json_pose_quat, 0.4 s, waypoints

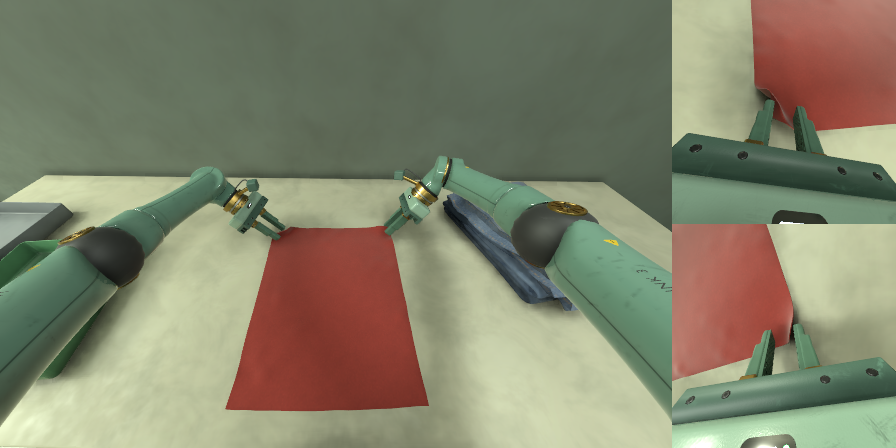R 631 -158 824, -14 57 -81, 96 -11 -25, 26. L 614 169 825, -14 -72 -68, -96 26 -7, 26. Base. Head 0 46. Camera 175 0 1307, 70 0 -72, 0 -100 0
{"right": {"position": [0.631, -0.158, 0.824], "rotation": [0.279, -0.734, -0.604, -0.134], "gripper": 0.026}, "left": {"position": [0.614, 0.169, 0.825], "rotation": [0.295, 0.546, -0.736, 0.269], "gripper": 0.026}, "base": [0.000, 0.000, 0.000], "head": [0.000, 0.798]}

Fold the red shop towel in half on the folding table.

{"right": {"position": [0.638, -0.160, 0.830], "gripper": 0.050}, "left": {"position": [0.623, 0.172, 0.830], "rotation": [0.296, 0.547, -0.735, 0.269], "gripper": 0.050}, "head": [0.000, 0.799]}
